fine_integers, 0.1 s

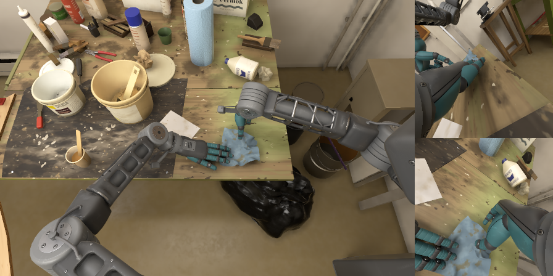R 539 77 844, -34 7 -94, 92 -17 -35, 28, tips 15 17 124, 15 77 125, 6 44 74, -10 40 66. L 480 219 767, 6 -21 -98, 23 95 -19, 30, tips 56 -104 74, 27 -144 97, 5 -154 101, -17 -144 98. Base. Camera 145 215 1587, 46 -3 -89, -13 -99 -4
53930,7721,84440,-21922,-18185,3219,2829,1513,1691,12420,1535,7673,12548,641,4366,7412,-981,4016,6617,48033,21853,76737,3394,30213,-3091,2987,5567,-10404,7420,2710,-14352,9659,474,-15430,10108,-1746,-14425,9813,0,0,0

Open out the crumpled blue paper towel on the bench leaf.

53689,7879,83370,-21927,-18186,3196,1670,1515,2409,12370,1536,6952,12498,641,4365,7354,-980,4016,6512,47742,22489,75345,3391,30332,-1865,1466,5584,-10400,7422,2684,-12870,10968,467,-13501,11843,-1746,-14426,9810,-4,5,-2
